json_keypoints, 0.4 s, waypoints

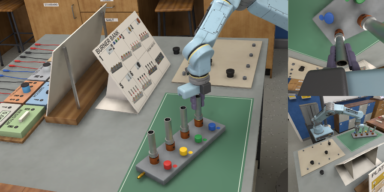R 496 388 110, 0 0 -100, 68 73 0, 21. Base. Camera 257 1522 860, 31 -80 -52, -95 -30 -11
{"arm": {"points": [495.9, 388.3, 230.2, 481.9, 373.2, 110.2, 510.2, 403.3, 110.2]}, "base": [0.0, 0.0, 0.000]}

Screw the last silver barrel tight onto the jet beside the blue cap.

{"arm": {"points": [493.2, 390.7, 231.1, 479.0, 382.9, 111.2, 507.5, 398.2, 111.1]}}
